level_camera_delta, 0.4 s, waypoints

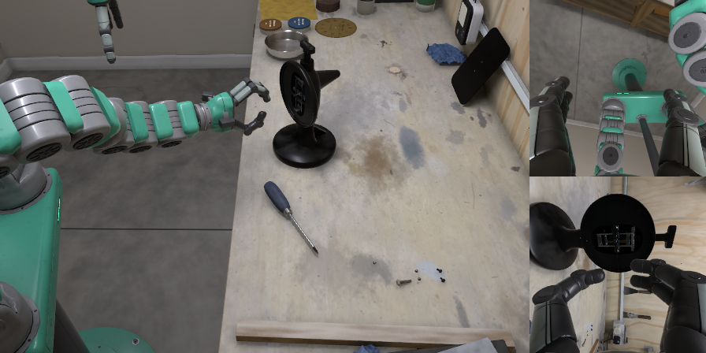R -20 649 913, 88 15 46, 13 -99 7, 31, tips 0 -25 130, 12 24 130, -12 23 131. L -344 487 946, 0 100 0, 18 0 -98, 126, tips 0 75 145, 12 -74 147, -12 -74 147. Camera 845, -3 69 72, 100 4 0

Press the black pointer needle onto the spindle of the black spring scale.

done
